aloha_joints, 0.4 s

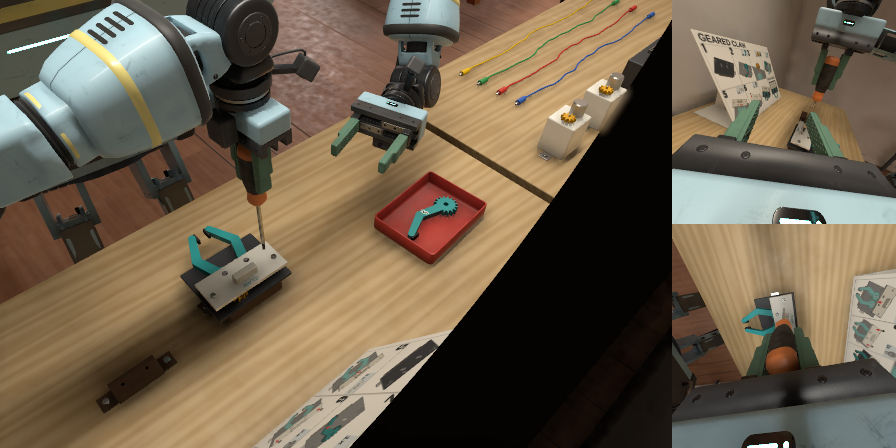R joints 118 -4 -81 94 -87 99 -1, 375 106 231, 0 0 -100, 99 16 0, 29. L joints -13 113 -13 122 -128 -57 15, 394 271 200, 42 -91 0, -91 -42 0, 66. Torso joints 419. Base. Camera 838 -115 688, -53 42 -74, 60 80 2
[-0.219, 1.979, -0.221, 2.122, -2.242, -0.992, 0.257, 0.60, 2.059, -0.071, -1.413, 1.640, -1.518, 1.721, -0.011, 0.26, 0.419, 0.000, 0.000, 0.000]

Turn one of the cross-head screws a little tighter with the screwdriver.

[-0.219, 1.979, -0.221, 2.123, -2.241, -0.991, 0.256, 0.60, 2.037, 0.030, -1.396, 1.740, -1.521, 1.741, -0.729, 0.00, 0.419, 0.000, 0.000, 0.000]
